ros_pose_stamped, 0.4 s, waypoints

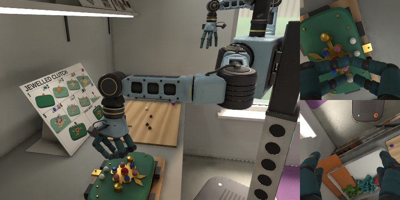R 365 -247 327, 0 0 -100, 0 100 0, 112, tips 19 -66 131, 19 66 131, -19 66 131, -19 -66 131. L 230 675 96, -3 13 -99, 99 15 -1, 0, tips 19 6 108, 19 -7 108, -19 -13 109, -19 13 109. Base. Camera -167 1001 476, 58 -73 -36, -78 -62 0
right_pose: {position: {x: 0.3649, y: -0.2474, z: 0.3269}, orientation: {x: 0.000, y: -1.000, z: -0.001, w: 0.001}}
right_gripper: {position: 0.1117}
right_thumb: {thumb_x: 0.0186, thumb_y: -0.0658, thumb_z: 0.1312}
right_index: {index_x: 0.0186, index_y: 0.0657, index_z: 0.1312}
right_middle: {middle_x: -0.0186, middle_y: 0.0657, middle_z: 0.1312}
right_ring: {ring_x: -0.0186, ring_y: -0.0657, ring_z: 0.1312}
left_pose: {position: {x: 0.2305, y: 0.6749, z: 0.0955}, orientation: {x: -0.653, y: -0.755, z: -0.040, w: 0.051}}
left_gripper: {position: 0.0000}
left_thumb: {thumb_x: 0.0186, thumb_y: 0.0057, thumb_z: 0.1081}
left_index: {index_x: 0.0186, index_y: -0.0068, index_z: 0.1076}
left_middle: {middle_x: -0.0186, middle_y: -0.0127, middle_z: 0.1087}
left_ring: {ring_x: -0.0186, ring_y: 0.0130, ring_z: 0.1087}
base: {forward: 0.0000, left: 0.0000, turn_left: 0.000}

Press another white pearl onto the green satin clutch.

right_pose: {position: {x: 0.3650, y: -0.2472, z: 0.3271}, orientation: {x: 0.000, y: -1.000, z: -0.001, w: 0.000}}
left_pose: {position: {x: 0.2187, y: 0.7517, z: 0.0883}, orientation: {x: -0.704, y: -0.707, z: -0.048, w: 0.052}}
left_thumb: {thumb_x: 0.0186, thumb_y: 0.0050, thumb_z: 0.1077}
left_index: {index_x: 0.0186, index_y: -0.0043, index_z: 0.1057}
left_middle: {middle_x: -0.0186, middle_y: -0.0093, middle_z: 0.1064}
left_ring: {ring_x: -0.0186, ring_y: 0.0095, ring_z: 0.1064}
base: {forward: -0.0001, left: 0.0001, turn_left: 0.000}
